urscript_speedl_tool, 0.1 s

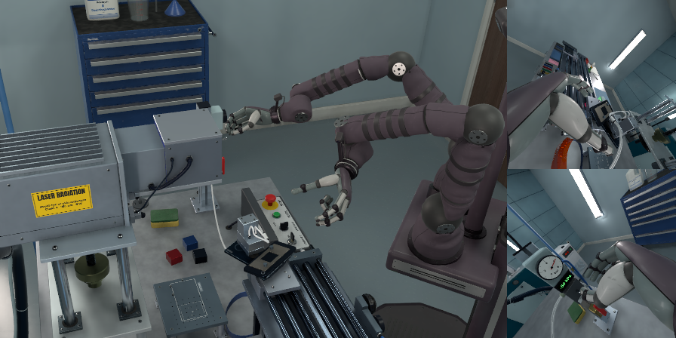R -42 1035 1772, -76 37 -53, -57 0 82, 20, tips 15 25 139, 21 59 141, 4 59 140, -12 60 136, -27 63 121. L 170 925 1213, -86 31 -41, -44 -4 90, 110, tips 15 21 139, 24 -105 140, 6 -104 140, -9 -32 70, -23 -32 63. Camera 2103, 2 56 83, 100 -3 0

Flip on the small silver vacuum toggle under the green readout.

speedl(in_tool([-0.033, 0.006, 0.047, 0.00, 0.00, 0.00]), a=5) # right
rq_move(211) # right
set_thumb([0.000, 0.000, 0.000]) # right
set_index([0.000, 0.000, 0.000]) # right
set_middle([0.000, 0.000, 0.000]) # right
set_ring([0.000, 0.000, 0.000]) # right
set_little([0.000, 0.000, 0.000]) # right
speedl(in_tool([0.002, 0.007, 0.073, 0.00, 0.00, 0.00]), a=5) # left
rq_move(8) # left
set_thumb([0.000, 0.000, 0.000]) # left
set_index([0.000, 0.000, 0.000]) # left
set_middle([0.000, 0.000, 0.000]) # left
set_ring([0.000, 0.000, 0.000]) # left
set_little([0.000, 0.000, 0.000]) # left
